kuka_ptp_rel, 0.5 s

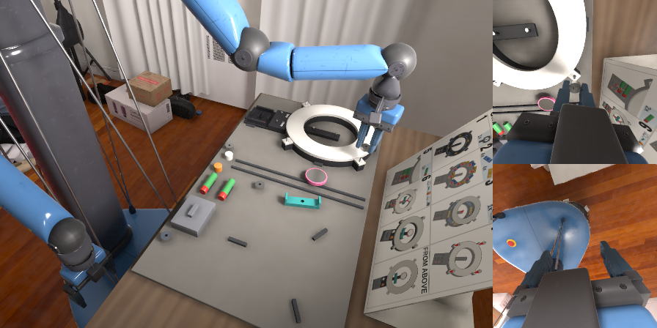R joints -2 -34 86 0 -52 2, 136 -214 554, 0 0 -100, 0 -100 0, 94. L joints 10 37 65 0 -102 70, 635 315 857, 0 0 -100, 98 -17 0, 22. Torso joints 659. Base. Camera 658 -408 1393, -32 65 -69, 88 47 3

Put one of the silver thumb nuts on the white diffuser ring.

R: PTP_REL {A1 -0.23, A2 -0.01, A3 0.03, A4 -0.02, A5 -0.03, A6 0.24}
L: PTP_REL {A1 0.15, A2 0.03, A3 -1.07, A4 0.23, A5 0.92, A6 -0.12}
L: GRIP(0.2)
